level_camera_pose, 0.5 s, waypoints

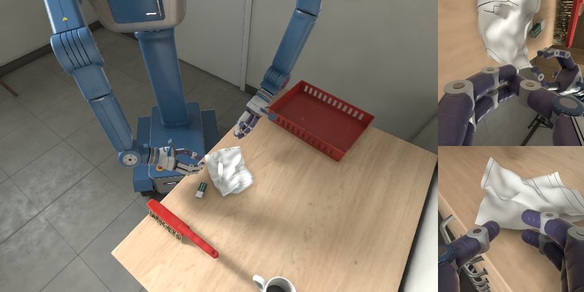R -87 744 495, 89 43 13, 22 -16 -96, 22, tips 0 -20 145, 12 19 147, -12 19 146. L 59 696 588, -56 64 -52, -48 -76 -43, 0, tips 0 5 144, 12 -2 146, -12 -3 146. Camera 799, -1 80 61, 100 2 0
R478686374589543513522484404022t500500500i500500500m500500500 L515674397444564448452424457000t500500500i500500500m500500500

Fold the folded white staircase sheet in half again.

R488691376590540517530473408022i500499500 L515674397443564448452423458000t500499499i500499500m500501500
